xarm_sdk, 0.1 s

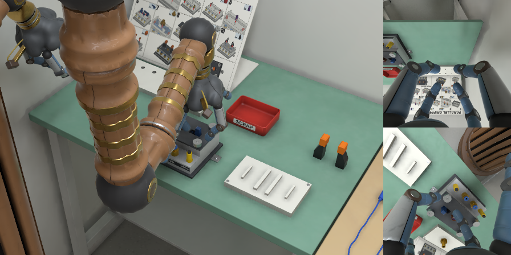R 496 -65 112, 1 0 -100, -14 99 -1, 47, tips 0 -33 179, 146 0 157, 0 33 179, -146 0 157. L 380 304 221, 46 6 -88, -72 61 -33, 50, tips 0 35 179, 35 0 179, 0 -35 179, -34 0 179. Base. Camera -348 -800 1102, 56 50 -66, 67 -74 0
right.set_servo_cartesian([496.4, -64.7, 112.2, -179.7, 0.3, -172.0])
right.set_gripper_position(203)
right.move_thumb(0.0, -33.0, 179.0)
right.move_index(146.2, -0.1, 157.2)
right.move_middle(0.1, 33.4, 179.0)
right.move_ring(-146.2, -0.1, 157.3)
left.set_servo_cartesian([380.1, 303.8, 220.9, -159.5, 19.2, -123.4])
left.set_gripper_position(217)
left.move_thumb(0.0, 34.8, 179.2)
left.move_index(35.0, 0.0, 178.9)
left.move_middle(0.0, -34.6, 178.9)
left.move_ring(-34.1, 0.0, 178.7)
base.move(0.0, 0.0, 0.0)

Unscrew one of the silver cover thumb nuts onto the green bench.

right.set_servo_cartesian([495.5, -64.0, 101.7, -179.7, 0.2, -171.9])
right.move_thumb(0.0, -32.9, 179.0)
right.move_index(145.5, -0.1, 157.0)
right.move_middle(0.1, 33.1, 179.1)
right.move_ring(-146.9, -0.1, 157.3)
left.set_servo_cartesian([380.2, 303.7, 220.9, -159.6, 19.3, -123.5])
left.set_gripper_position(214)
left.move_thumb(0.0, 34.5, 178.3)
left.move_index(34.9, 0.0, 178.5)
left.move_middle(0.0, -34.4, 178.4)
left.move_ring(-34.4, 0.0, 178.4)
base.move(0.2, 0.0, 0.0)
